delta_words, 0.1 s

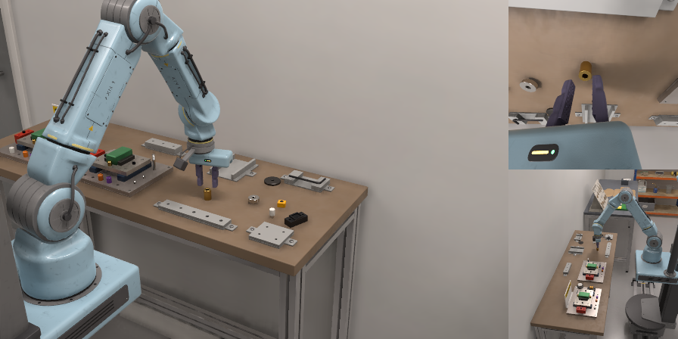R -136 691 1369, 0 100 0, -97 0 26, 28. Base. Camera 743, 0 43 90, 100 0 0

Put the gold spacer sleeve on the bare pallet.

R down 2
